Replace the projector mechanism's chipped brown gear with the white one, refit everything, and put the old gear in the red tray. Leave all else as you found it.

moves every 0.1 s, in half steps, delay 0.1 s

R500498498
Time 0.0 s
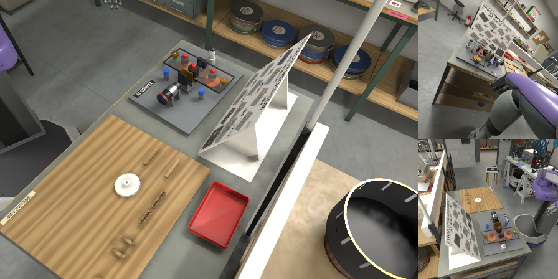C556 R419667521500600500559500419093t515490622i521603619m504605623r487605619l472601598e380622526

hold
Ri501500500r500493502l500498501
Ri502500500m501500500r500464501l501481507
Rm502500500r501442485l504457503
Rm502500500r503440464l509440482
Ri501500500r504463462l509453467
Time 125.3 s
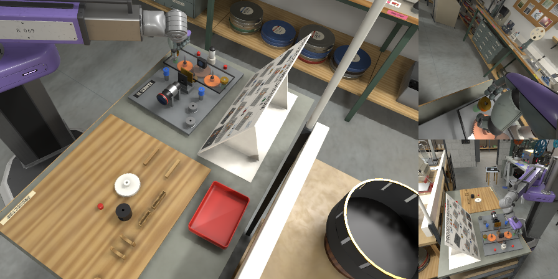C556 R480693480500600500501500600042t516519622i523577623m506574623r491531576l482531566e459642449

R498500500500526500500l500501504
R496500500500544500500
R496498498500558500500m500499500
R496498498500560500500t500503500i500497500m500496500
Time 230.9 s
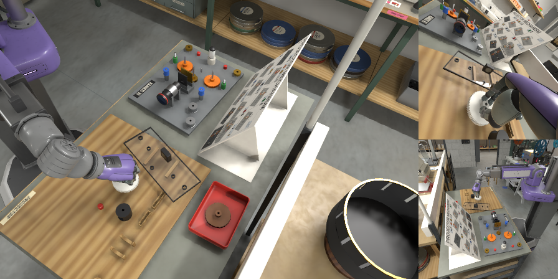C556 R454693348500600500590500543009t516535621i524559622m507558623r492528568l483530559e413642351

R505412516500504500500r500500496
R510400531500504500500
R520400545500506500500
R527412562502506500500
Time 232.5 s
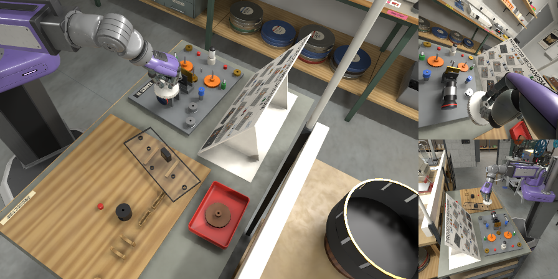C556 R481662411499600499595501530009t515534621i524558622m506558623r492529565l483531557e430616404

R540496601502504498500
R542496603502506500500
R542496603
R542502601502504500500
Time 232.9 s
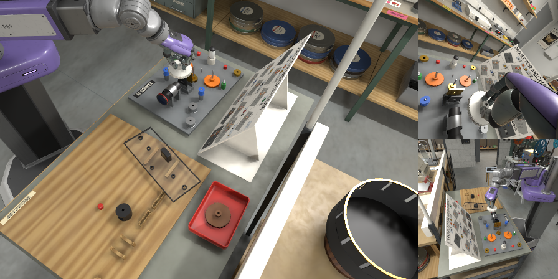C556 R489661431499600500596501527009t515534621i524558622m506558623r492529565l483531557e438615420

R542510601502504498500
R542522595500506498500
R539534589500506498500
R536546581
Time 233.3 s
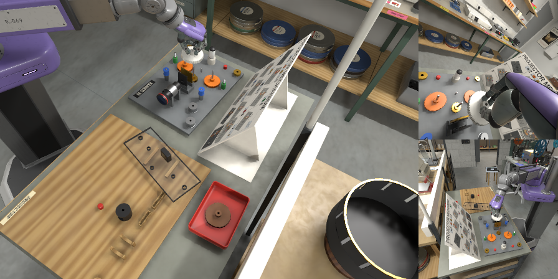C556 R498664451499600499597501523009t515534621i524558622m506558623r492529565l483531557e446617437

R530554572502504498500
R525562558502504500500
R517564543
R512570531500502498500
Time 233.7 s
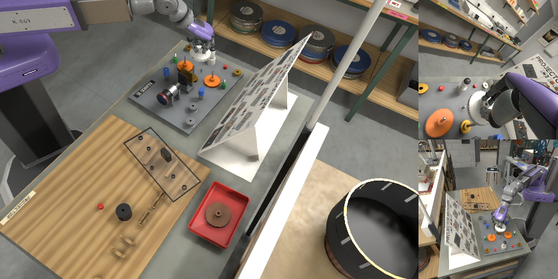C556 R504676464499600500598501521009t515534621i524558622m506558623r492529565l483531557e452625450

R506574520500504498500
R503568512
R500552504
R498530498
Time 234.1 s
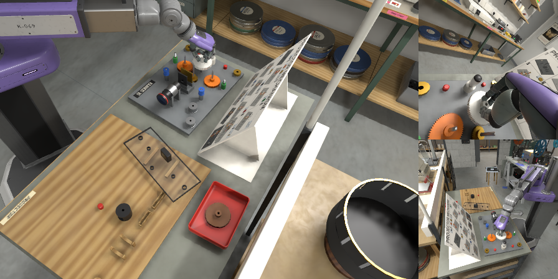C556 R506690468500600500598500519009t515534621i524558622m506558623r492529565l483531557e454637455

R496514498
R498504498
hold
R498500498
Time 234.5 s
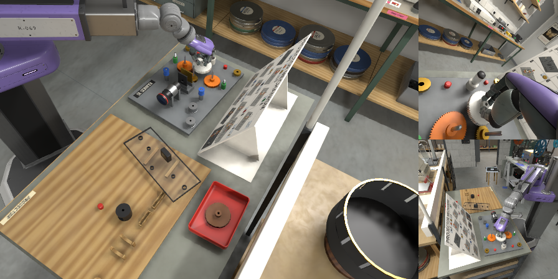C556 R506693468500600500598500519009t515534621i524558622m506558623r492529565l483531557e454641455

hold
R496498500
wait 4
R498502498
R496504500
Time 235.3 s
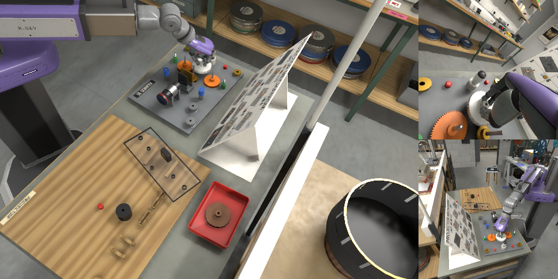C556 R506693468500600500598500519009t515534621i524558622m506558623r492529565l483531557e454641455

R496504500
R496504500
R498506500
R498508500
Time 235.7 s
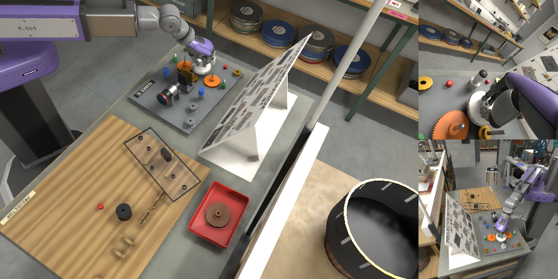C556 R505694469500600500598500519009t515534621i524558622m506558623r492529565l483531557e454642455

R500506498
R498504498
hold
hold
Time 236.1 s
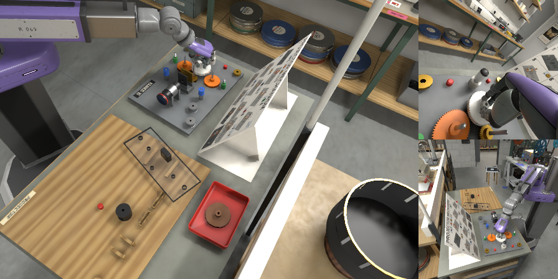C556 R505696469500600500598500519009t515534621i524558622m506558623r492529565l483531557e454644455

hold
R500504500
R500510500
R498514500
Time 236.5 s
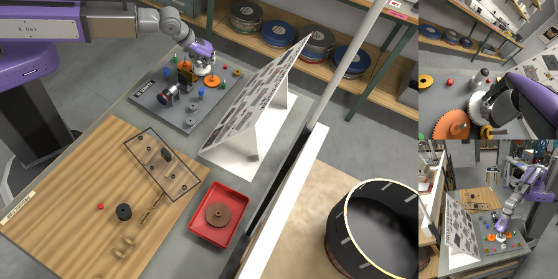C556 R505696469500600500598500519008t515534621i524558622m506558623r492529565l483531557e454644455

R498514498
hold
hold
R498498500t498514495r499500498
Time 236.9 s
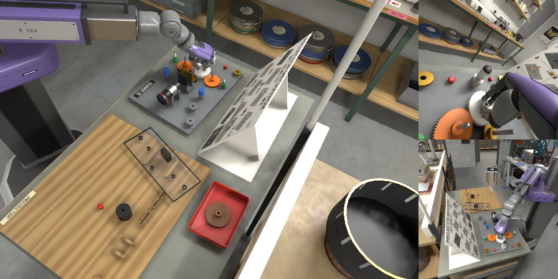C556 R505699469500600500598500519008t515534621i524558622m506558623r492529565l483531557e454646455

hold
hold
R498500498t500507498i499497500m500495498r500500499l501500500
R498502498t501500500i500501500m500499500r501500500l501500500
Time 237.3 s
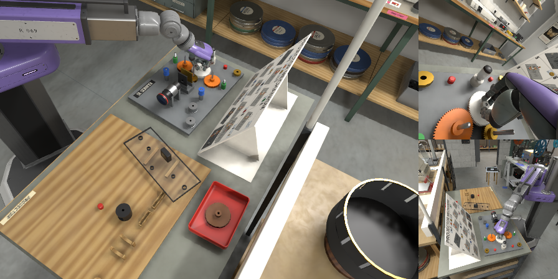C556 R505699469500600500598500519009t514534621i524558622m506558623r492529565l483531557e454646455

Rt501500500m500501500l500500501
Rt501500500i500501500l500500501
Rt500499500i500501500r499500500
R498492500i500502500m500501500
R498470498500498500500t500495499i500506499m500505499
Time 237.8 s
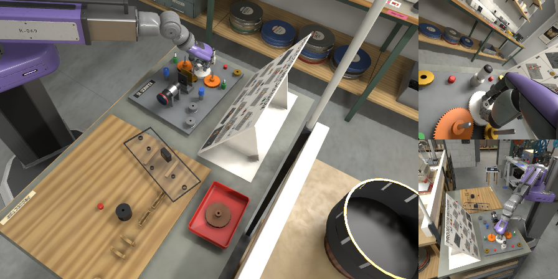C556 R505700469500600500598500519012t515532622i524560622m506560623r493529565l483531557e454647455

R498444494500496500500t500493500i500512500m500512499r500500503l500501504
R497418482500492500500i500510500r499502509l500500505
R494400470500488500500i500505501m500505500l500501509
R490398451500486500500r499501506l500500505
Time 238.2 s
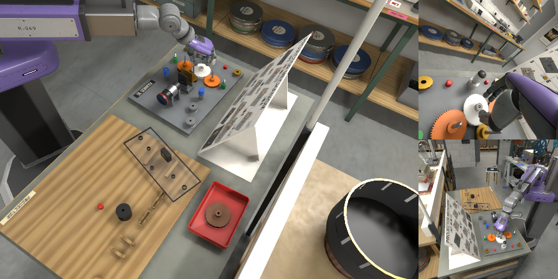C556 R505691467500600500598500521029t515526622i524570622m506570622r492529569l483531560e454639453

R485406435498486500500t500501500i500502500r500501505l499501508
R477428416498484500500i500499500m500497500
R472444402498484500500t500502500i500499500m500500501l500501504
R471462390498484500500t501507498i500496500m500498499r500500499l501501500
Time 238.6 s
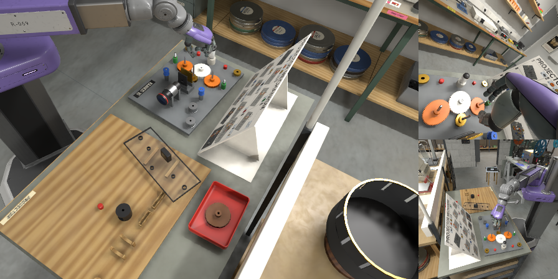C556 R502673456500600499595500531030t515526622i524572623m506570623r491531577l482532569e452624442

R471474384498484498500t500501500i500499500m500499500r499500500l501501501
R467486382496484498500t500501500i500501500
R465496384496486498500t500505499i499498500m500497500r500500499l501500500
R465500390496486500500t500498500i500499500m500500501r501500500l500500501
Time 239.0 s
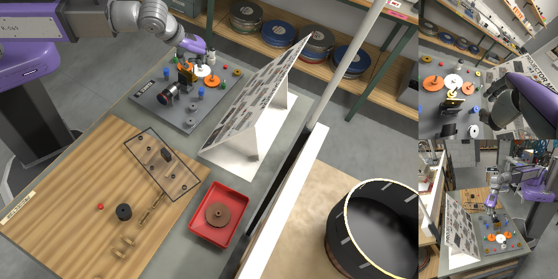C556 R496667434502600497591499541025t515529621i524570623m506568623r491531578l482532570e447620422

R469502390498486500500t500497501
R469502388498486500500m500501500
R467504386498486500500
R469502388496486498500r499500500
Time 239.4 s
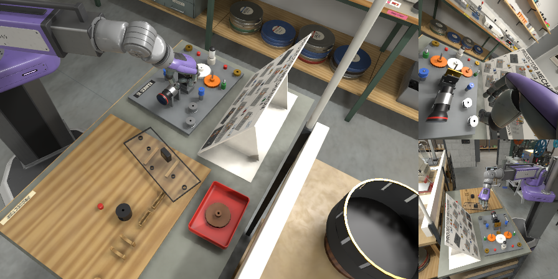C556 R490667412503600496587500550026t515528622i524568623m506568623r492531578l482532571e442620403

R472504394496486498500
R474510396496486498500
R474522398498486500500
R478536401498486500500
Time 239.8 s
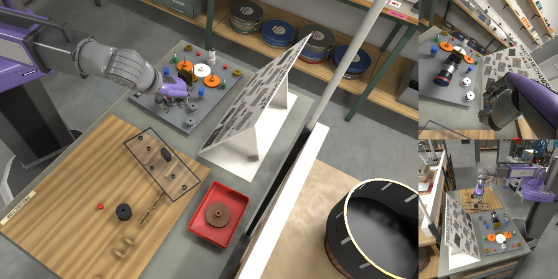C556 R485669391505600495581499558026t515527622i524569623m506568623r491531579l481532571e439621385

R481552413498486500500
R483566431496486500500
R486570453498490498500
R490558475498492500500
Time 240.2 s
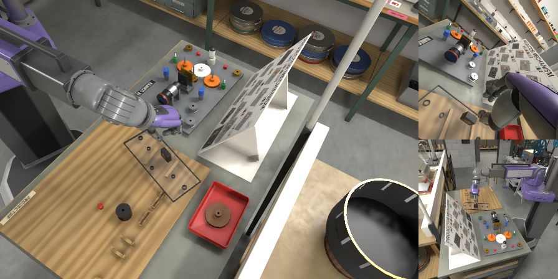C556 R481679374505600494575500566026t515527622i524569623m506568623r491531579l481532571e438629369

R493542489
R496520498
hold
hold
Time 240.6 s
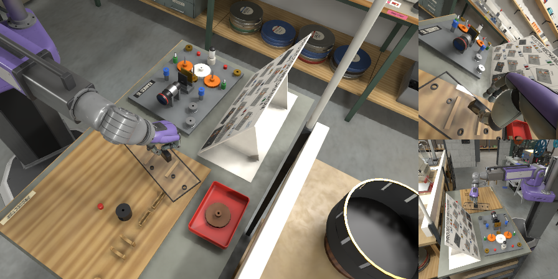C556 R480688370506600494573500569026t515527622i524569623m506568623r491531579l481532571e438637365

R498498500
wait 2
R500504502498504500500
R500512504498506500500
R500522504498506500500
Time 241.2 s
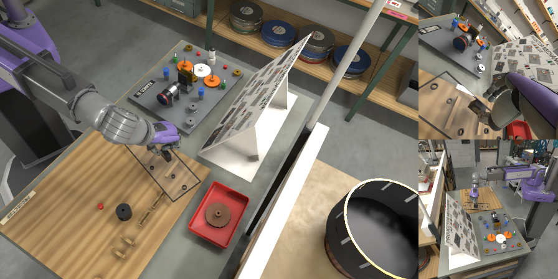C556 R480688370505600493573501568026t515527622i524569623m506568623r491531579l481532571e438637366

R498528500t500503500m500499500
R498530500t500506500i500496500m500495500
R498526500
R498516500t500505500i500496500m500495500
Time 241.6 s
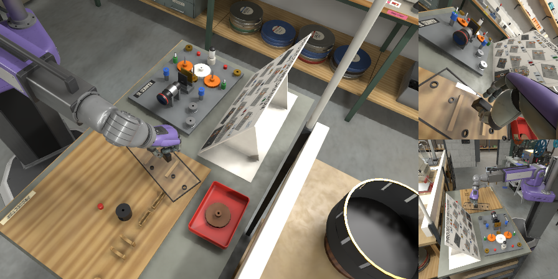C556 R480694371505600492575501566022t515530622i524568623m506566623r491531579l481532571e438642367

Rt500505500i500496500m500495500
Rt500500499i500496500m500495500
Ri500496500m500501500
Rt500499499i500496499m500501499
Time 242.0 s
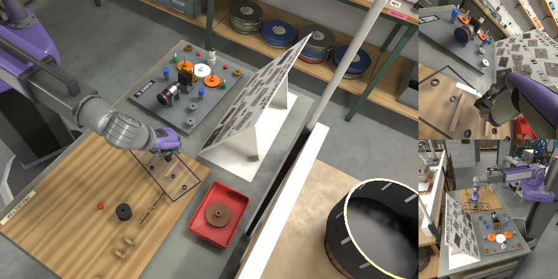C556 R480696371505600492575501566014t515533623i524563623m506562624r491531579l481532571e438643367

Rt500501500i500499500m500498499
Rt501507498i499497499m500494498r500499498l501500499
R498496500t501513496i499494499m500492498r501499496l502499496
R500490500t501516494i498492498m499491497
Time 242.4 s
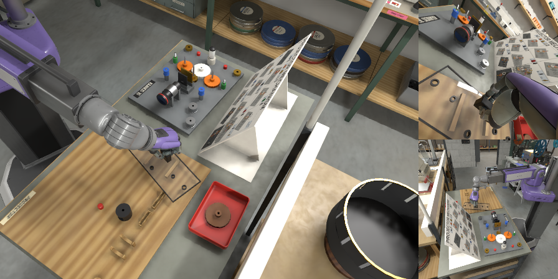C556 R480696371505600492575501566013t515533622i524561622m506561623r491531578l482532570e438644367

R500482500r500499496l502499496
R500470500i499493498r500499496l502499496
R498464500m500493497r500499496l501499496
R498460500r500499496l501499496
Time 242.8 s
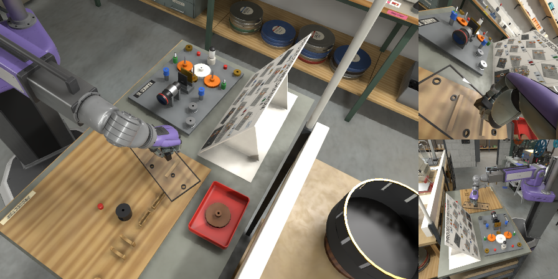C556 R481693371505600492575501566011t515533622i523560622m506559623r492530573l483530564e438641367

R498464500r500499496l501500497
R496476500r500499496l501500497
Rr500499496
hold
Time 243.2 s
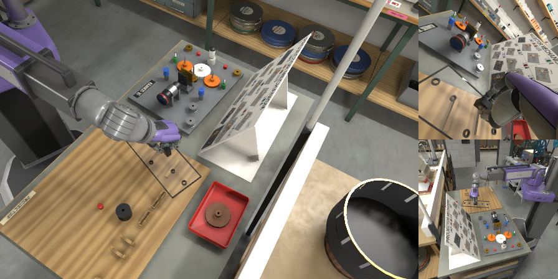C556 R480687371505600492575501566011t515533622i524560622m506559623r492529569l484530560e438636367

Rr500500496l500501499
hold
R498486500
R498466502500498500500r500500497l500501499
R497440510500496500500
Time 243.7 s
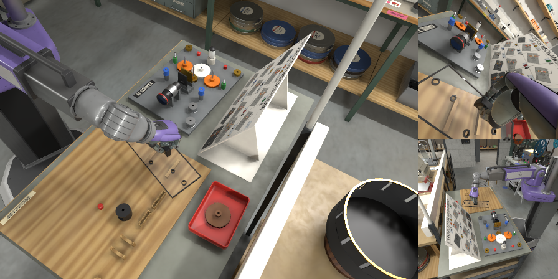C556 R480687371505600492575501566011t515533622i524560622m506559623r492528566l483531558e438636367

R496416524500494500500
R494418549500494500500
R492442577500494500500
R498474600498496502500
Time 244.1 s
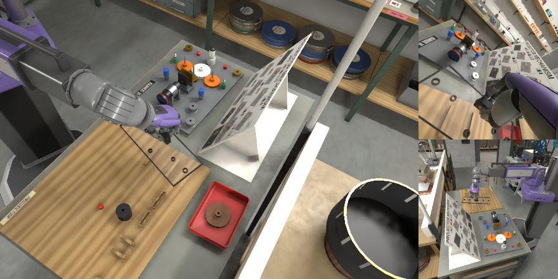C556 R480674375505600492573501569011t515533622i524560622m506559623r492528564l483531556e438625370

R511496615498494502500
R521502617500494500500
R525500614500492500500
R525496612500492500500
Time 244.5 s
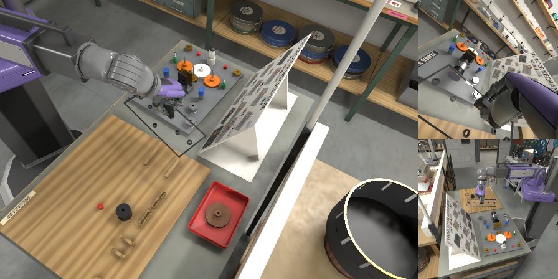C556 R482671396505600491570503571011t515533622i524560622m506559623r492528564l483531556e440623388

R527492610500492500500
R529492610500492500500
R529492610500492500500
R531494610500492500500
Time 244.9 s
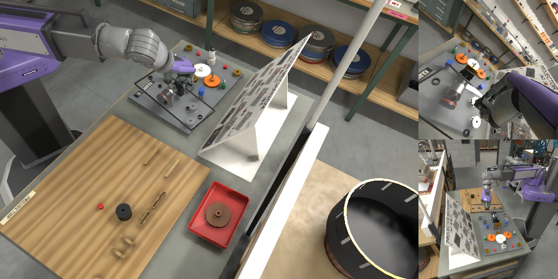C556 R488671418504599491566504575011t515533622i524560622m506559623r492528564l483531556e446622405

R533496610500492500500
R535498612500492500500
R535496616500492500500
R533496616500492500500
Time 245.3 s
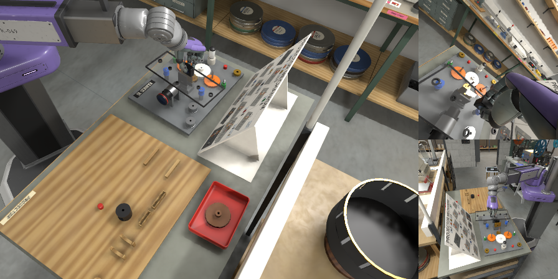C556 R495671440504599490562505578011t515533622i524560622m506559623r492528564l483531556e453622423

R533494612500492500500
R534502600500492500500
R530516582500492500500
R522528556500494500500
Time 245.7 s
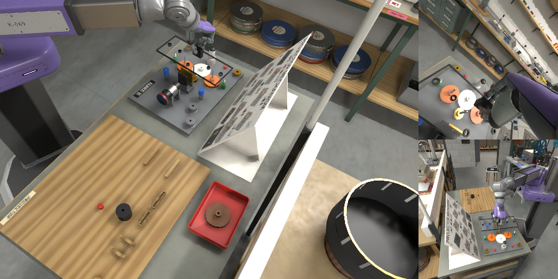C556 R502671462504599489558506581011t515533622i524560622m506559623r492528564l483531556e462621440

R510530529500496500500
R505522508
R500512500502498500500t500516494i499495499
R500506498
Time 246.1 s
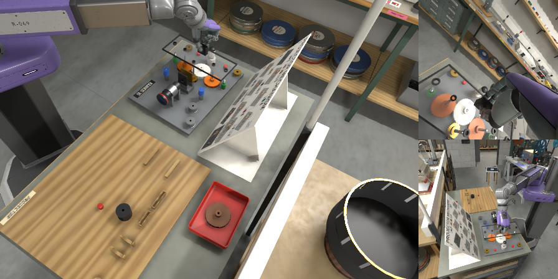C556 R506676469504599489555507583011t515533622i524560622m506559623r492528564l483531556e466626447

hold
R498498498
hold
hold
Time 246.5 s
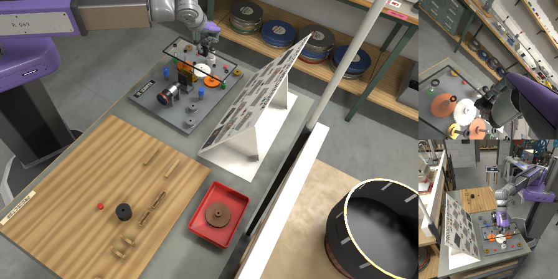C556 R506678469504599490555506583011t515533622i524560622m506560623r492528564l483531556e466627446

hold
R498500500498502500500
R496504500498504502500
R498506500
R498504500
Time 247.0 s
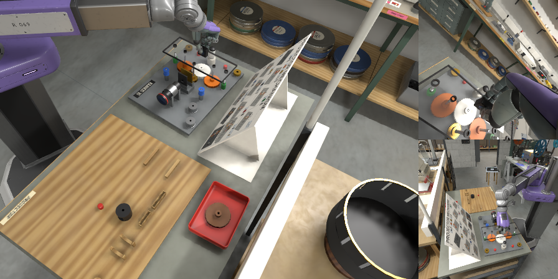C556 R506678469504599489556507583011t515533622i524560622m506560623r492528564l483531556e466627447

R498502500
R496502500
R498502500
R500504500
